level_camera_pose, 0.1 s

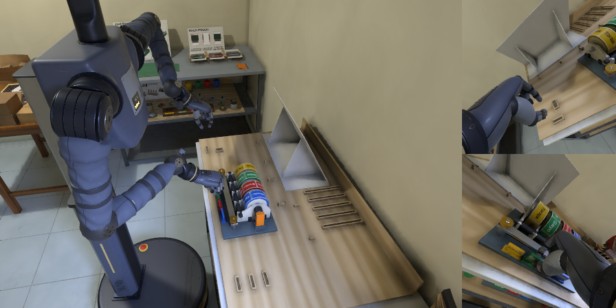R -57 828 811, 22 98 1, 96 -22 15, 0, tips 15 39 124, 16 55 125, 7 45 63, -10 43 56, -22 41 51. L -118 716 1112, 9 100 2, -98 9 -18, 9, tips 15 -30 124, 15 -64 126, 6 -44 74, -10 -40 66, -22 -39 60. Base. Camera 891, 0 62 79, 100 1 0
R486707453522598501596478515000t500500500i500500500m500500500r500500500l500500500 L471679528509600502402509482009t500500500i500500500m500500500r500500500l500500500 B500500500

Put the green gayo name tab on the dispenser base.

R486708453t501510497i501491497r500499500l501499501
